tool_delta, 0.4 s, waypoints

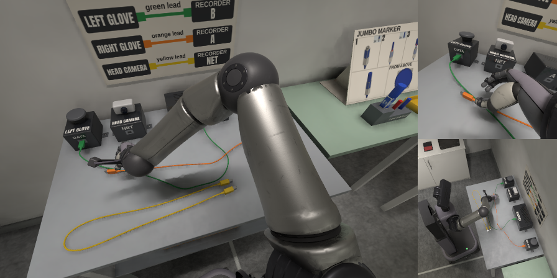R -280 503 331, -59 81 -5, -8 0 100, 24, tips 12 21 104, 20 57 105, 5 57 105, -8 34 55. Base. Head -26 50. Camera 568, 0 76 65, 100 0 0

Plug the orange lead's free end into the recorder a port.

R493504558501497498501t500500500i500500501m500500500r500500499 B500500500
